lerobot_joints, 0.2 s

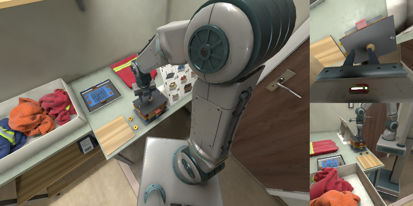R joints -34 13 6 124 -2 44 16, 361 247 167, 0 0 -100, 43 -90 0, 41. Torso joints 505. Base. Head 6 57. Camera -7 157 702, 54 5 -84, 10 -100 0
{"j1.pos": -34.0, "j2.pos": 12.8, "j3.pos": 6.0, "j4.pos": 123.5, "j5.pos": -2.0, "j6.pos": 43.8, "j7.pos": 15.6, "grip.pos": 37, "t1.pos": 504.7, "forward.pos": 0.0, "left.pos": 0.0, "turn_left.pos": 0.0, "pan.pos": 5.7, "tilt.pos": 57.3}

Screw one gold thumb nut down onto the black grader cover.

{"j1.pos": -36.9, "j2.pos": 13.1, "j3.pos": 5.2, "j4.pos": 123.3, "j5.pos": -1.8, "j6.pos": 43.7, "j7.pos": 26.6, "grip.pos": 37, "t1.pos": 504.7, "forward.pos": 0.0, "left.pos": 0.0, "turn_left.pos": 0.0, "pan.pos": 5.6, "tilt.pos": 57.3}
